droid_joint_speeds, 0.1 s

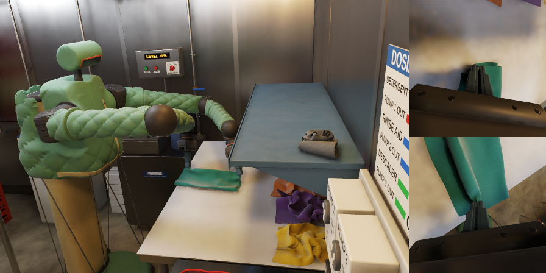R joints 98 12 -109 118 -92 98 -66, 554 57 958, 11 -44 -89, -18 -89 41, 2. L joints 73 38 -81 104 73 -60 53, 818 23 953, 27 -45 -85, -26 -88 39, 3. Torso joints 705. Base. Camera 1105 -1336 1646, -29 89 -34, 96 28 -8

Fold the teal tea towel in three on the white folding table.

[-0.02, -0.02, -0.01, -0.03, 0.01, 0.00, 0.04, 1.00, -0.01, 0.00, 0.00, -0.02, 0.04, 0.00, -0.05, 0.95, 0.000, 0.000, 0.000, 0.00]
